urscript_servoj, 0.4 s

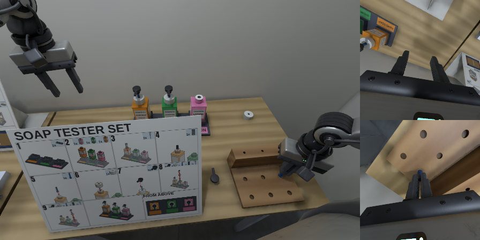R joints 84 101 -123 126 -115 59 73, 225 -404 52, 0 0 -100, 66 75 0, 7. L joints 96 27 -93 67 -85 92 39, 556 168 252, 0 0 -100, 2 100 0, 50. Torso joints 489. Base. Head -17 49. Camera 115 -23 540, 63 -20 -75, -30 -96 0
servoj([1.4738, 1.7599, -2.1524, 2.2059, -2.0022, 1.0277, 1.2806]) # right
rq_move(239) # right
servoj([1.6719, 0.4697, -1.6182, 1.1743, -1.4874, 1.6035, 0.6873]) # left
rq_move(139) # left
set_torso([0.489])
set_base([0.000, 0.000, 0.0000])
set_head([-0.3008, 0.8501])

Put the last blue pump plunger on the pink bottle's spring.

servoj([1.5328, 1.8394, -1.9341, 2.3107, -1.8430, 1.2690, 1.2295]) # right
rq_move(255) # right
servoj([1.6717, 0.4686, -1.6183, 1.1723, -1.4873, 1.6036, 0.6864]) # left
set_base([0.000, 0.000, -0.0005])
